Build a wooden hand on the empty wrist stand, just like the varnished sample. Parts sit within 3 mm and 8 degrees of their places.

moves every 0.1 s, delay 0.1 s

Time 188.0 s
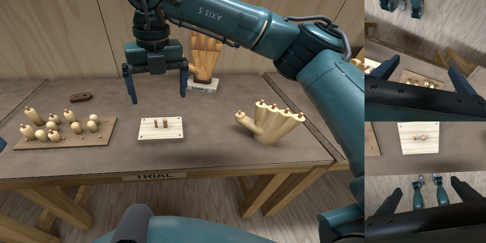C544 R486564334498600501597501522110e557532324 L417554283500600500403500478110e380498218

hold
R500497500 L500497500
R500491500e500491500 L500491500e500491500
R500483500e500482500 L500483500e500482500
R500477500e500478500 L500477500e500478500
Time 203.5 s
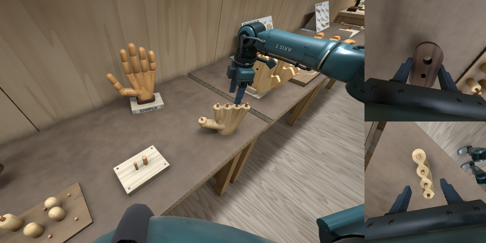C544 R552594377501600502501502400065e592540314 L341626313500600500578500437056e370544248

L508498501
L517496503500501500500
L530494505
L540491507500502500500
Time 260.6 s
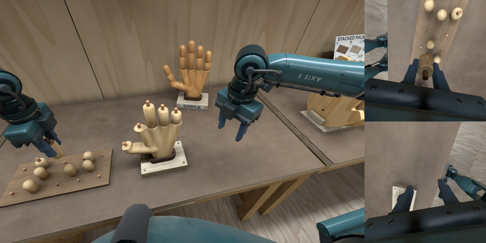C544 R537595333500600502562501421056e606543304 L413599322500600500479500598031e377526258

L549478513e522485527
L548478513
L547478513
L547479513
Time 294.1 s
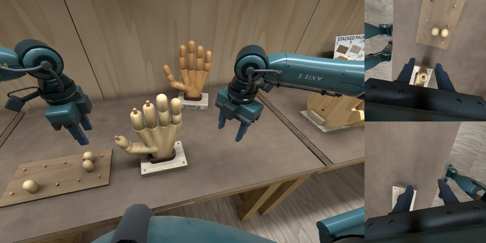C544 R537595333500600502562501421056e606542304 L428594324500600500479500598046e383523265

L454524486e478514473
L454523486e481513473
L453523486e483513473
L454523487e485514474
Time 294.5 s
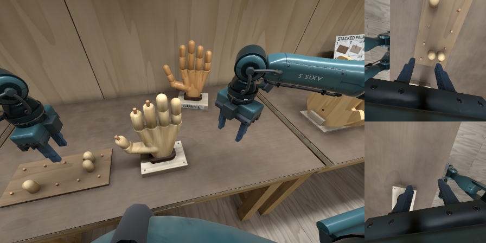C544 R537595333500600502562501421056e606542304 L407605318500600500479500598046e374528253

L454525487e487513475
L453525486e489513476
L455524487e492512481
L459524488
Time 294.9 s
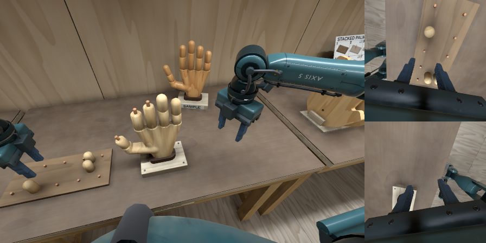C544 R537595333500600502562501421056e606542304 L387616312500600500479500598046e369535243

L468522491
L480521495
L492517498e499511499
L498510499
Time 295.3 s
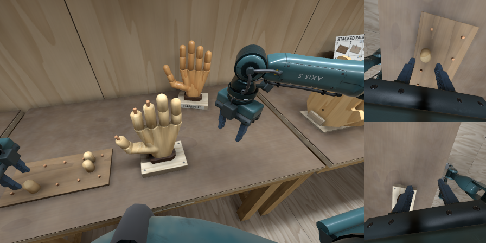C544 R537595333500600502562501421056e606542304 L377625309500600500479500598046e368539241

hold
hold
L501500500
L501501501
L500508501
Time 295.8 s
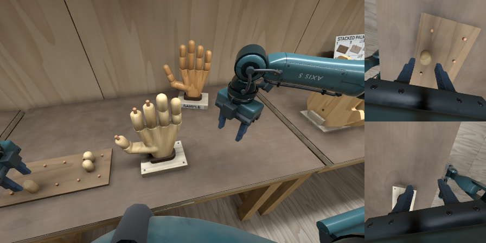C544 R537595333500600502562501421056e606542304 L377626309500600500479500598046e368540241

L500515501
L500520500
L500523500
L500521500
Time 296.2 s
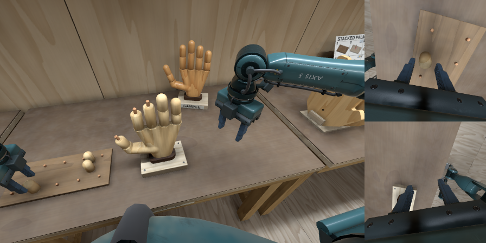C544 R537595333500600502562501421056e606542304 L377633309500600500479500598046e369543243

L501517500
L500509500
hold
hold
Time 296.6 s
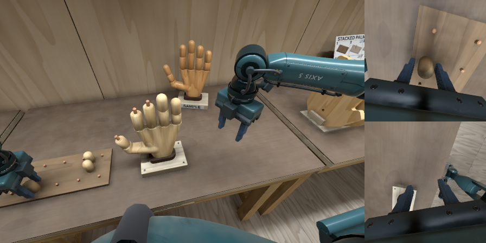C544 R537595333500600502562501421056e606542304 L377639309500600500479500598046e369544245

L500500500500500500460
L500500500500500500460
L500500500500500499460
hold
L500500500
L500500500500500500464
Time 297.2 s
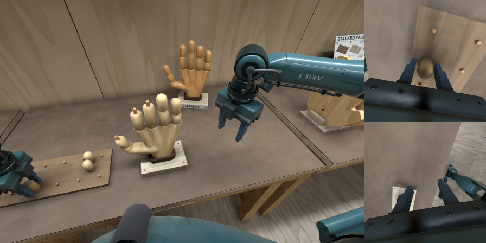C544 R537595333500600502562501421056e606542304 L377639309501600500479500598032e369545245

hold
hold
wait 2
L501491501
L504482502
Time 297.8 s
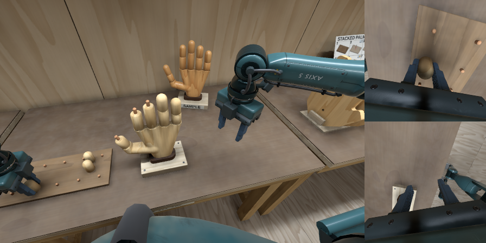C544 R537595333500600502562501421056e606542304 L377638309501600500479500598030e369544244

L513477504
L523475507
L532473510
L538472512e506485515
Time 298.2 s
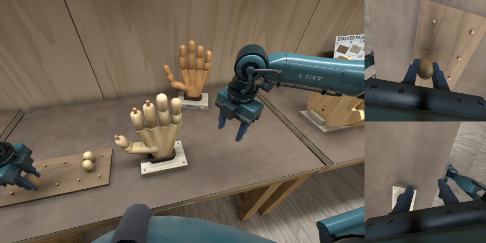C544 R537595333500600502562501421056e606542304 L385628312501600500479500598030e369540245

L541471512e507486517
L541470512500500500500e508487517
L540470511
L540470511
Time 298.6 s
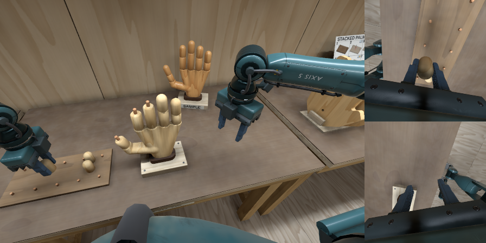C544 R537595333500600502562501421056e606542304 L400616316500600500479500598030e372536251

L540470512
L541470512
L541470512
L540469512
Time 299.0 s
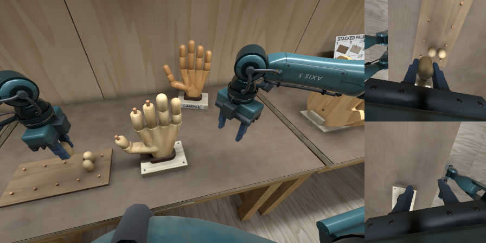C544 R537595333500600502562501421056e606542304 L421601322500600500479500598030e380528263

L540470512e522481523
L541469512
L540469512
L540469512500500500500
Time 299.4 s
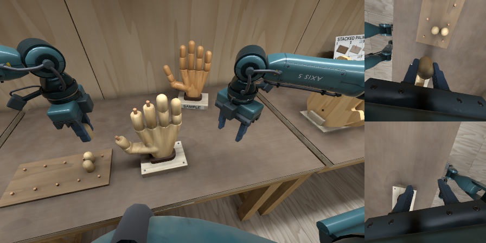C544 R537595333500600502562501421056e606542304 L439587327500600500479500598030e390520273

L540469512
L541470512
L541470512
L541470512
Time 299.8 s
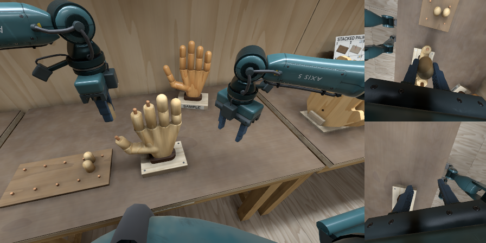C544 R537595333500600502562501421056e606542304 L457574332500600500479500598030e404514281

L539472511
L537473510
L530481508
L522491506
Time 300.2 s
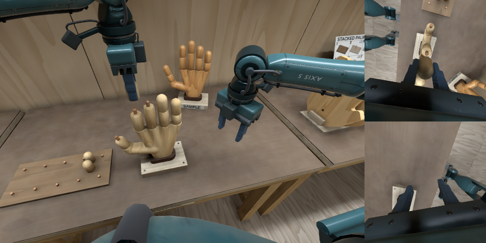C544 R537595333500600502562501421056e606542304 L474562337500600500479500598030e419509286

L511502504
L504509502
L501508500
L500504500
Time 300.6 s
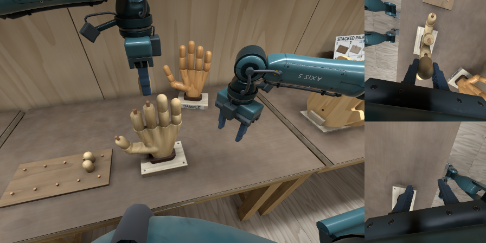C544 R537595333500600502562501421056e606542304 L478563338500600500479500598030e422510288

hold
hold
L498505501500500499500
L497511501
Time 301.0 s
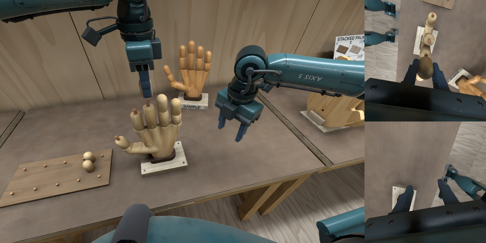C544 R537595333500600502562501421056e606542304 L478564338500600500479500598030e421511288

L498512500500500499500
L499510500
L500509500
L500510500
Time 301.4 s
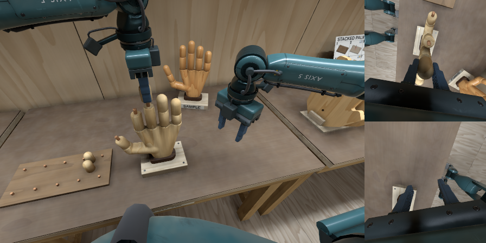C544 R537595333500600502562501421056e606542304 L477568339502600500479500598030e420513288

L500511500
L500510500
L500506500
hold
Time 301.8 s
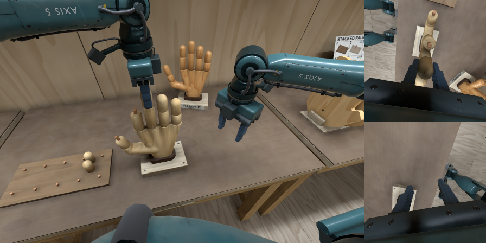C544 R537595333500600502562501421056e606542304 L477572338502600500479500598030e420515289

hold
hold
L500502500500500500515
hold
hold
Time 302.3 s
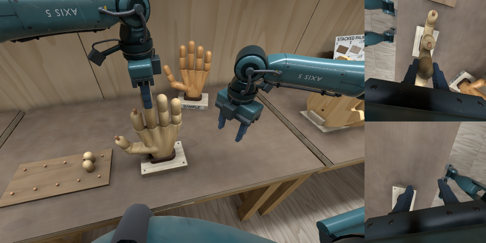C544 R537595333500600502562501421056e606542305 L477573338501600500479500598036e420515289

hold
hold
hold
L500490501
L500480500
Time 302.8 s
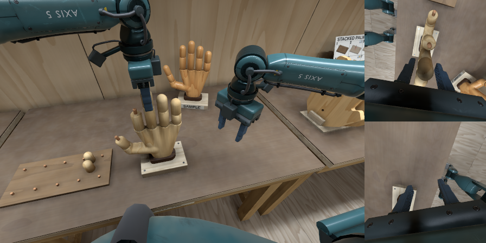C544 R537595333500600502562501421056e606542304 L477573338502600500479500598045e420514289

L499471499500501500500
L496467499500502500500
L489479498500505500500
L481497497500508500500
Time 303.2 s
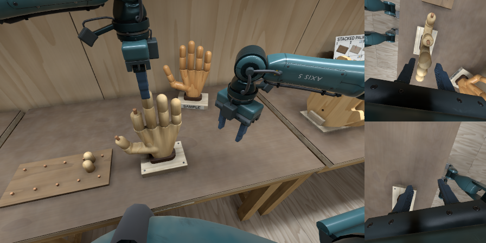C544 R537595333500600502562501421056e606542304 L476560338502600501481500598045e419510286

L473518496500512500500
L467532495500516501500
L464539494500517501500
L464540493500517500500
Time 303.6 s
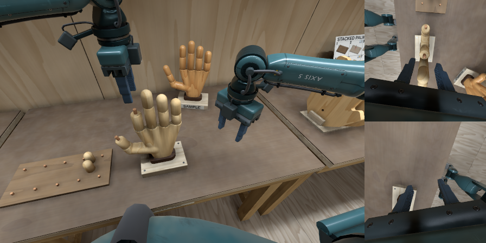C544 R537595333500600502562501421056e606542304 L464569336501600500501500600045e407516283

L464541493500517500500
L464540493500517500500e473518487
L463540493500517500500
L463539493500517501500
